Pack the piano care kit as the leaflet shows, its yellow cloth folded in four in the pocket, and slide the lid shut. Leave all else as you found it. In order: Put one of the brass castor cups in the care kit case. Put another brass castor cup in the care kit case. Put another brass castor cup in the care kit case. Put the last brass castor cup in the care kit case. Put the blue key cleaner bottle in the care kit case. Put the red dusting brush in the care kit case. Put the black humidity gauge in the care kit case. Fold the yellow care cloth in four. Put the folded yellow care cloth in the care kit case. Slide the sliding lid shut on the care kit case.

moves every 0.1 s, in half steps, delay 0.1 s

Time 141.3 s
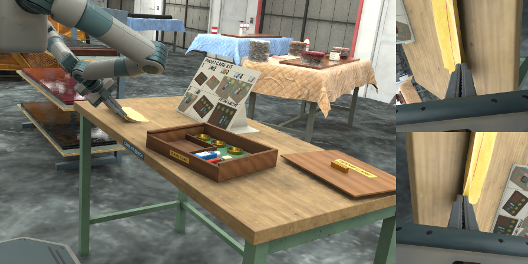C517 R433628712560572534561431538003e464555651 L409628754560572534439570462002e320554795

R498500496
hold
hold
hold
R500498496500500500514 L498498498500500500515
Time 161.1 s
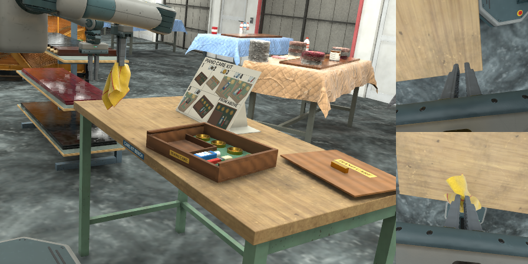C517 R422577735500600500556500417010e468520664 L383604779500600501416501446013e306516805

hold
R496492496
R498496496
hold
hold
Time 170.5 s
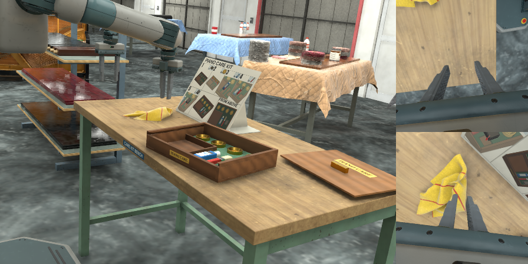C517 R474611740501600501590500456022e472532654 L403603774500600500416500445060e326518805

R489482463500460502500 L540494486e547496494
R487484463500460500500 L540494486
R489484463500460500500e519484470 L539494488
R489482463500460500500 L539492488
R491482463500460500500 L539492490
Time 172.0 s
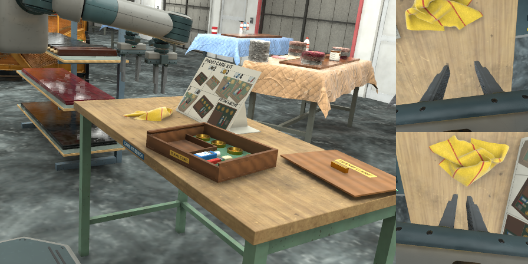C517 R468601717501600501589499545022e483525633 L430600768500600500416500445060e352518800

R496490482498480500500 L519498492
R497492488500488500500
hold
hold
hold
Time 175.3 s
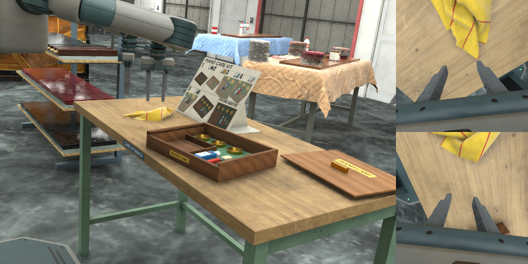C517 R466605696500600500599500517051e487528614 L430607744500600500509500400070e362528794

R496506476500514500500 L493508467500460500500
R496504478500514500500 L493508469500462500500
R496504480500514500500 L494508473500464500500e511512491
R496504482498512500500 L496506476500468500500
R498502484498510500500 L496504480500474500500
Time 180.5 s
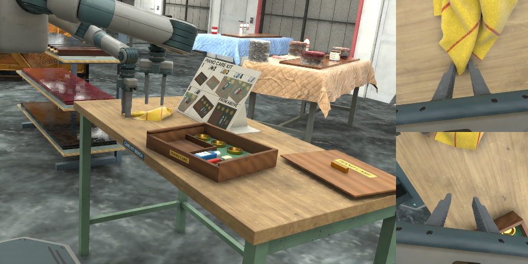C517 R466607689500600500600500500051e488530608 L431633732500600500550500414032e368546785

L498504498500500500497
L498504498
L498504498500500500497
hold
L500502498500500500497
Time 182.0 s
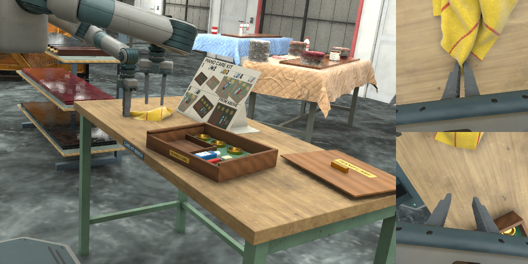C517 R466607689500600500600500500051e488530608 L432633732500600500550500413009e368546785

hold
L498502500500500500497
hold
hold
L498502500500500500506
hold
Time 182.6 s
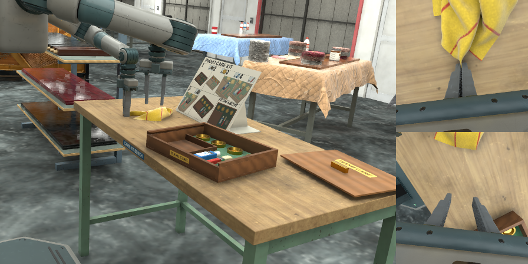C517 R466607689500600500600500500051e488530608 L432633732500600500550500413003e368546785

hold
hold
L498500500
hold
L498502500
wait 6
R496500502 L496494502500500500490
R494500503 L494484503
R491500507 L493472507
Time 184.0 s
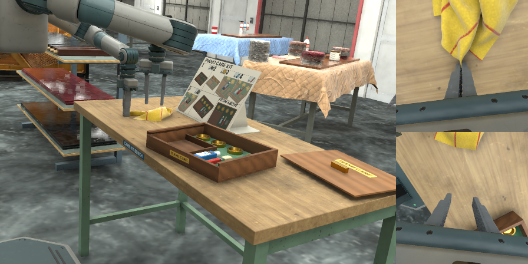C517 R466607689500600500600500500051e488530608 L431633732500600500550500413003e368546785

R489500509 L493464509
R487500513 L491466513500504500500
R487502515 L488470517500508500500
R486502517 L488478521500514500500
R486502519 L488488521500518500500
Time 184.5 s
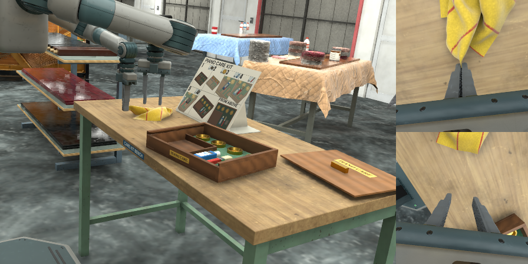C517 R463607692500600500600500500051e487531611 L430627735500600500547500412003e366542788

R484502519 L490494521500522500500
R484504519500502500500 L490496523500522500500
R484504519500504500500 L492496525502522500500
R484502521500506500500 L492496525502522500500
R484502521502508500500 L492496523500522500500
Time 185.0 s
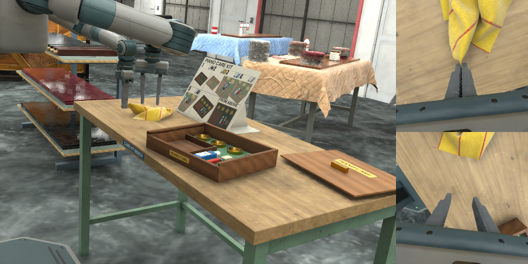C517 R461608696500600499600500499051e486532615 L428626740500600500534500406003e362540790

R486502519502510500500e496500524 L492496523500522500500
R486502519500510500500e496500524 L490496523500522500500
R486500517500508500500 L490496523500522500500
R486500517500508500500 L490496523500522500500
R486500519500508500500 L490496523500522500500
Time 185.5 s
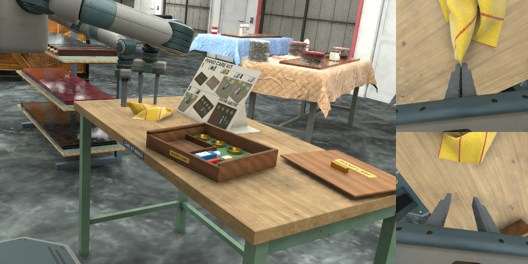C517 R458609701500600500600500492051e485533620 L426625746500600500517500401003e359537793

R486500519500510498500 L490496523500522500500
R488502519500510498500 L488496523500522500500e489484509
R488502519500508500500 L488496523500522500500
R486502519502508500500 L488496525500522500500
R486502519502508500500 L490496523500522500500
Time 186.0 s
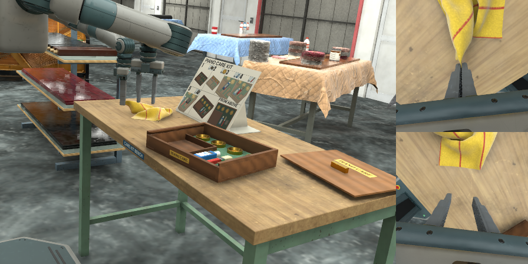C517 R455610705500600499599500486051e484534625 L424625751500600500500500400003e356534795

R486502517500508500500 L492496523500522498500
R486500519500508500500 L492496523502522498500
R486500519500508500500 L492496525502522500500
R486500519500510500500 L492496525500524500500
R486502517500510500500 L492496525500524500500
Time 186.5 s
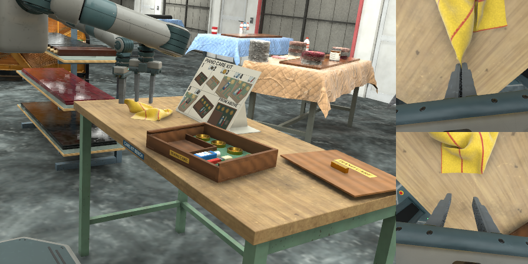C517 R453610710500600500598500479051e482535630 L422624757500600500484500401003e352532797

R486502519500510500500 L490496523500522500500
R486502519502508500500 L490498523500522500500
R486502519502508500500 L492498523500522500500
R486502519500508500500 L492496521500522500500
R488502519500508500500 L492496521502522500500
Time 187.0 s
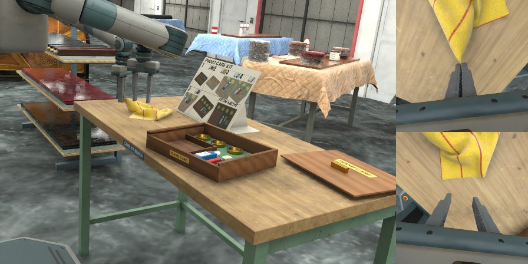C517 R450611714500600500596500473051e480537634 L421624762500600500467500406003e348531799

R490502517500508500500 L490496521502520500500
R491502515502508498500 L492496519500520500500
R491500511 L492494517500516500500
R493500509500506500500 L495494514500514500500
R493500505500504500500 L495496510500510500500
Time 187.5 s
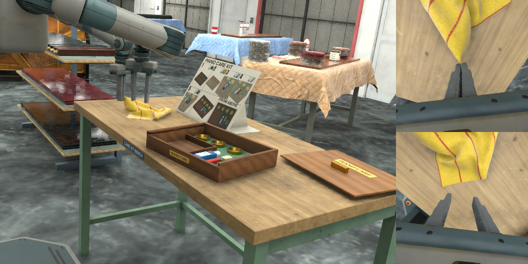C517 R448612718500600500595500467051e478538639 L419624767500600500454500411003e345529800

hold
hold
L498496498502502500500
hold
hold
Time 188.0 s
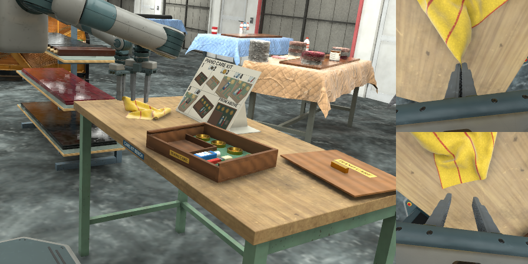C517 R447612719500600500594500466051e477538640 L419623768500600500450500413003e344529800

R496502502500504500485
R491504505500510500500
R485510509500514500500
R483512512500518500500
R478518516500522500500
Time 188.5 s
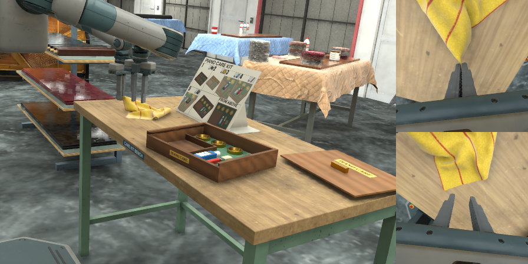C517 R446613720500600500592500462036e476539641 L419623768500600500450500413003e345528800

R476520518500526500500 L500498496
R474522520502528500500
R474522520502530500500e480520524
R472522519502530500500e480518524
R474524518500530500500
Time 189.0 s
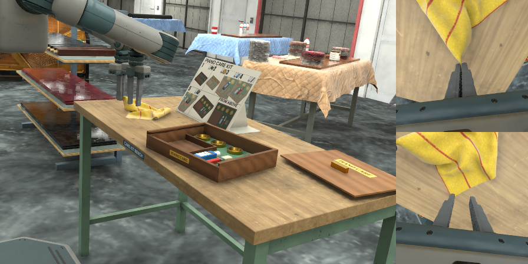C517 R440618725500600500582500443036e473544646 L419623768500600500450500413003e345528800

R479530514500526500500
R483540510500520500500
R487546505502512500500
R492548501502506500500
R496544500
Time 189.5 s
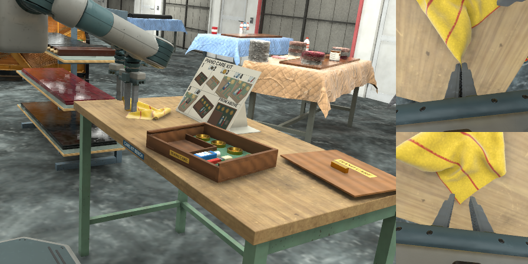C517 R437626728500600500572500431036e468549649 L419623768500600500450500413003e345529800

R498536500
R500522498
hold
hold
R500498498
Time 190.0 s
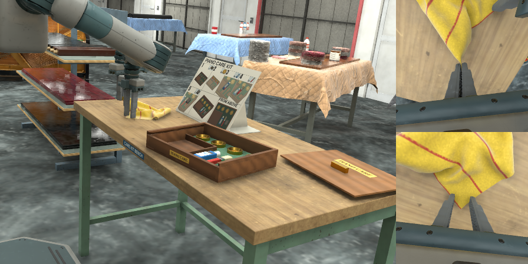C517 R436632728500600500572500430036e466553649 L419623768500600500450500413003e345529800

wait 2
R500500498
R500502498
R500506496
R498506496
R498506496
hold
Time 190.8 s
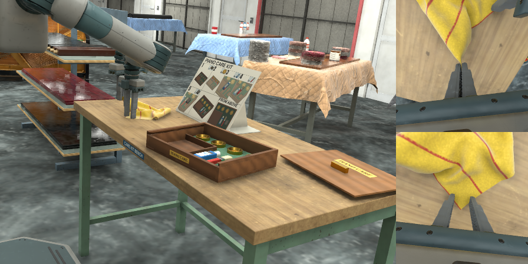C517 R436633728500600500572500430036e466553649 L419623768500600500450500413003e345528800

hold
R498506496500500500497
R498506496500500500497
R498504496500500502497
hold
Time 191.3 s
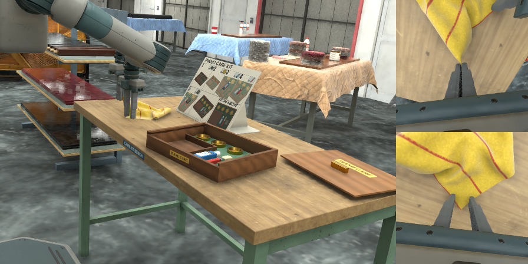C517 R436633728500600500572500430031e466553649 L419623768500600500450500413003e345529800

R500504496500500502497
R500504496500500500500
R500504496500500500497
hold
R498504496500500500497
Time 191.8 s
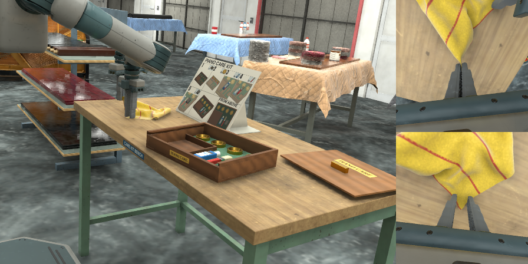C517 R436633728500600500572501430026e466553649 L419623768500600500450500413003e345529800

hold
R498504496500500500497
hold
R498504496500500500497
hold
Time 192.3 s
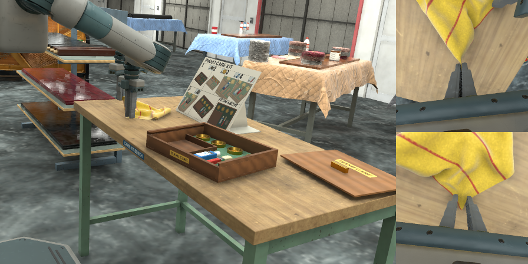C517 R436633728500600500572500430018e466553649 L419623768500600500450500413003e345529800

R500504496500500500497
hold
R500504496498500500497
hold
R500504496500500500497
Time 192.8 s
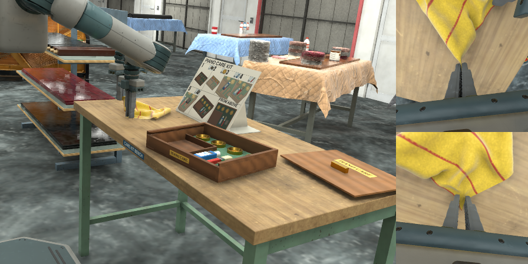C517 R436633728500600500572500430013e466553649 L419623768500600500450500413003e345529800

hold
R500504496500500500497
hold
R498504496500500500497
hold
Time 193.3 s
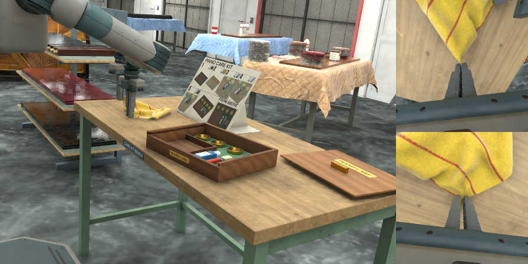C517 R436633728500600500572500431003e466553649 L419623768500600500450500413003e345529800

hold
hold
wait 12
R503498494498496502500 L500494498
R507492493498490502500 L502490498500502500500
R513482491500484500500 L504484498
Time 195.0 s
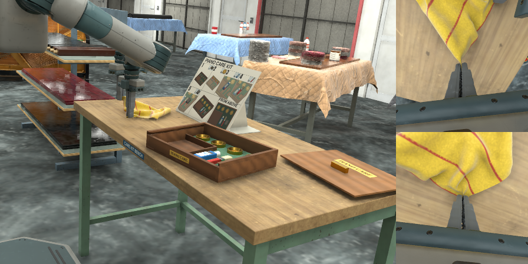C517 R436633728500600500573500431003e466553649 L419623768500600500450500413003e345528800

R515472491500480500500 L504482498500504500500
R517464492500476500500 L506478497500504500500e508486501
R519460490500472500500 L508476497500506500500e510484501
R523458490500470500500 L508474497500506500500e510482501
R523456488500470500500 L508474497500506500500
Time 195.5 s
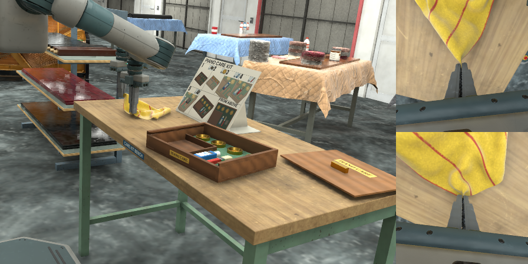C517 R440627727500600500583500445003e469549648 L420619768500600500448500415003e346526801

R521456490498470500500 L508474497500506500500
R519454490498470500500 L508474499500506500500
R519456492498470500500 L508472501500506500500
R523454492500470500500 L508470501500506500500
R524454496500472500500 L512466503
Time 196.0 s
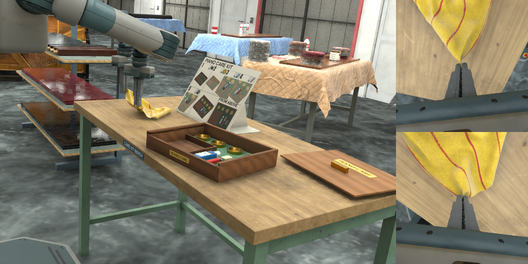C517 R445617725500600499594500465003e473542646 L422614769500600500444500417003e347523801

R526450498500474500500 L516460505500506500500
R526448502500478500500 L519452508
R530446505500480500500 L521448508500506500500
R529444507500480500500 L523444508502506500500
R531442509500480500500e507458509 L526444506502506500500
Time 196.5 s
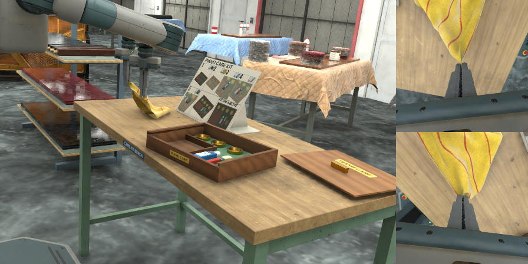C517 R450608726500600499598500481003e476534645 L425606770500600499441500419003e348519801

R531440511500480500500e507456507 L527442507502506500500
R531440511500482500500e505456511 L527444509500506500500
R531442511500482500500 L529442511
R531444511500482500500 L529442511500504500500
R531444511500480500500 L529442511500506500500
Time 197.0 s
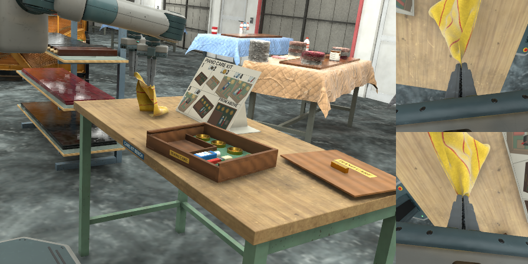C517 R458594729500600499600500497003e478525646 L432593773500600499438500422003e352513800

R533442509500480500500 L527442509
R531440509500480500500 L527444509502506500500e523470492
R531440509500482498500 L525444510502506498500e525470492
R529440511500482498500e497476508 L523444510e523470492
R529440511500482498500e497462512 L523444512500506500500
